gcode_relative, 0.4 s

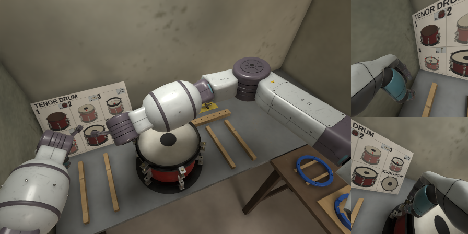R 807 -13 197, 7 -5 -100, 68 -72 9, 5, tips 21 40 153, 24 77 155, 9 55 87. L 940 272 143, 0 0 -100, -89 -45 0, 32, tips 22 -32 153, 30 -84 155, 6 -84 154. Base. Camera 323 218 877, 47 -47 -75, -71 -70 0

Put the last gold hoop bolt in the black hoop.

T1 G91 G1 X0.0 Y0.1 Z3.0 A0.0 B0.0 C0.0 S7.0
T1 M100 (thumb) -0.1 -1.0 -0.2
T1 M100 (middle) 0.0 0.2 3.5
T2 G91 G1 X0.0 Y0.0 Z0.0 A0.0 B0.0 C0.0 S31.4
